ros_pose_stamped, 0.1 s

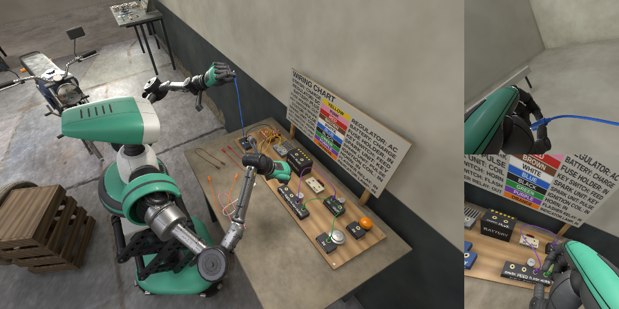R 522 -290 221, 4 18 -98, 97 -25 0, 11, tips 18 29 106, 18 66 108, 6 44 74, -10 40 66, -21 39 60. L 520 0 532, 91 -42 0, 27 58 -76, 0, tips 17 -36 105, 19 -57 107, 7 -45 62, -10 -43 56, -22 -42 51. Base. Camera 153 -768 984, 26 65 -72, 89 -45 -8
right_pose: {position: {x: 0.5220, y: -0.2902, z: 0.2211}, orientation: {x: -0.788, y: -0.608, z: -0.073, w: 0.059}}
right_gripper: {position: 0.0112}
right_thumb: {thumb_x: 0.0176, thumb_y: 0.0286, thumb_z: 0.1064}
right_index: {index_x: 0.0178, index_y: 0.0658, index_z: 0.1079}
right_middle: {middle_x: 0.0065, middle_y: 0.0436, middle_z: 0.0743}
right_ring: {ring_x: -0.0101, ring_y: 0.0401, ring_z: 0.0664}
right_little: {little_x: -0.0210, little_y: 0.0394, little_z: 0.0598}
left_pose: {position: {x: 0.5198, y: -0.0002, z: 0.5318}, orientation: {x: -0.152, y: 0.690, z: -0.429, w: 0.562}}
left_gripper: {position: 0.0000}
left_thumb: {thumb_x: 0.0172, thumb_y: -0.0362, thumb_z: 0.1055}
left_index: {index_x: 0.0186, index_y: -0.0566, index_z: 0.1072}
left_middle: {middle_x: 0.0066, middle_y: -0.0454, middle_z: 0.0624}
left_ring: {ring_x: -0.0101, ring_y: -0.0431, ring_z: 0.0560}
left_little: {little_x: -0.0217, little_y: -0.0416, little_z: 0.0509}
base: {forward: 0.0000, left: 0.0000, turn_left: 0.000}

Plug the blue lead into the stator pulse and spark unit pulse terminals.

right_pose: {position: {x: 0.5086, y: -0.2410, z: 0.2164}, orientation: {x: -0.771, y: -0.612, z: -0.134, w: 0.114}}
right_gripper: {position: 0.0116}
right_thumb: {thumb_x: 0.0176, thumb_y: 0.0281, thumb_z: 0.1068}
right_index: {index_x: 0.0177, index_y: 0.0659, index_z: 0.1079}
right_middle: {middle_x: 0.0065, middle_y: 0.0437, middle_z: 0.0744}
right_ring: {ring_x: -0.0099, ring_y: 0.0400, ring_z: 0.0666}
right_little: {little_x: -0.0206, little_y: 0.0395, little_z: 0.0600}
left_pose: {position: {x: 0.5203, y: 0.0007, z: 0.5684}, orientation: {x: -0.153, y: 0.690, z: -0.429, w: 0.562}}
left_thumb: {thumb_x: 0.0198, thumb_y: -0.0511, thumb_z: 0.0971}
left_index: {index_x: 0.0226, index_y: -0.0396, index_z: 0.0942}
left_middle: {middle_x: 0.0066, middle_y: -0.0454, middle_z: 0.0623}
left_ring: {ring_x: -0.0102, ring_y: -0.0433, ring_z: 0.0558}
left_little: {little_x: -0.0213, little_y: -0.0416, little_z: 0.0509}
